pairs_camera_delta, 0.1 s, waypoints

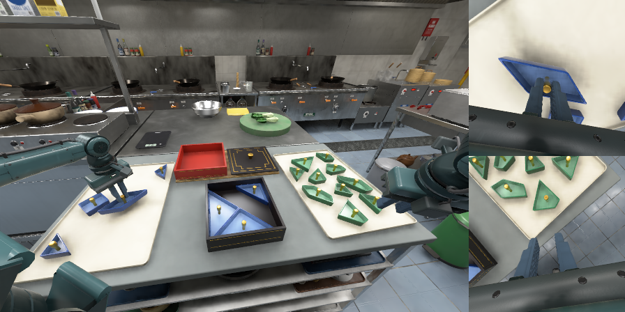R 359 112 375, 15 55 82, 93 20 -30, 25. L -395 142 579, 1 83 56, -54 48 -70, 12. Base. Head 21 33. Camera 1318, 0 -84 -55

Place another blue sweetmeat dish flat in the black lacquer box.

R: position x=+0 y=+0 z=+0 | L: position x=+18 y=-43 z=-26 rotation rx=+0.0 ry=+0.0 rz=+0.0 grip=-12 | base forward=+0 left=+0 turn_left=+0.0
